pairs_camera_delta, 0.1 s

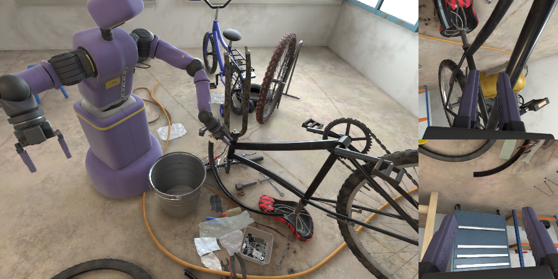R -393 51 575, 25 91 33, 80 -39 46, 68. L 93 7 1097, 62 60 51, 38 -79 48, 18. Camera 1158, 3 -73 -68

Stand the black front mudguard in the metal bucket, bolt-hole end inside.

R: position x=+0 y=+0 z=+0 | L: position x=-9 y=-4 z=+2 rotation rx=-4.3 ry=-6.0 rz=-5.6 grip=+3
